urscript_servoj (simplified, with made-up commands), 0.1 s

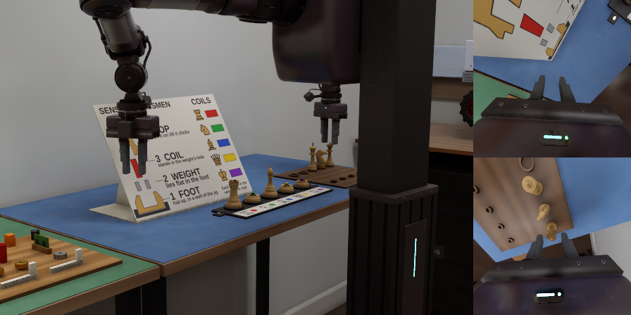R joints 92 59 -124 61 -60 16 14, 496 -527 89, 0 0 -100, 99 -13 0, 37. L joints 98 76 -120 120 -70 -9 72, 360 326 127, 0 0 -100, -87 -50 0, 28. Torso joints 812. Base. Camera -912 1190 429, 72 -67 -18, -68 -73 0
right: servoj([1.5994, 1.0377, -2.1720, 1.0705, -1.0541, 0.2787, 0.2374])
right: rq_move(169)
left: servoj([1.7150, 1.3230, -2.0891, 2.0910, -1.2166, -0.1518, 1.2560])
left: rq_move(190)
set_torso([0.812])
set_base([0.000, 0.000, 0.0000])

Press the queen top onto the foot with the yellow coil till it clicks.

right: servoj([1.5457, 1.0164, -2.1654, 1.0407, -1.0114, 0.2855, 0.2451])
set_base([0.000, 0.000, -0.0001])
